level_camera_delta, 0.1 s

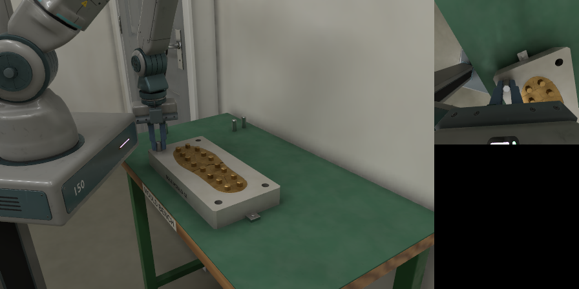R -173 390 901, -1 100 1, 97 0 22, 15. Base. Camera 1231, -2 40 92, 100 4 0

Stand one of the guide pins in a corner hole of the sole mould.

R500500500500500500486 B500500500
